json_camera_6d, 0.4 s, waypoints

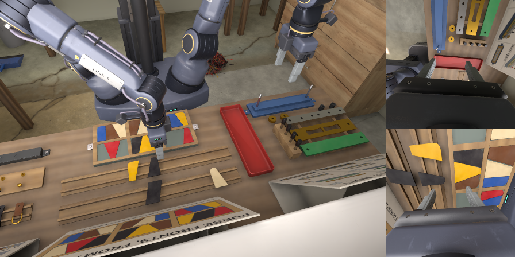R -112 54 768, -2 63 78, -26 -75 60, 75. L 282 -180 729, -2 64 77, 26 75 -61, 75. Camera 674, 2 -64 -77
{"right": {"position": [-0.112, 0.054, 0.768], "rotation": [-0.966, 0.186, -0.178, -0.256, -0.754, 0.605], "gripper": 0.075}, "left": {"position": [0.282, -0.180, 0.729], "rotation": [0.966, -0.184, 0.181, 0.257, 0.750, -0.610], "gripper": 0.075}}

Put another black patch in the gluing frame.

{"right": {"position": [-0.115, 0.155, 0.692], "rotation": [-0.966, 0.184, -0.179, -0.256, -0.748, 0.612], "gripper": 0.075}, "left": {"position": [0.282, -0.180, 0.730], "rotation": [0.966, -0.184, 0.180, 0.257, 0.750, -0.610], "gripper": 0.075}}
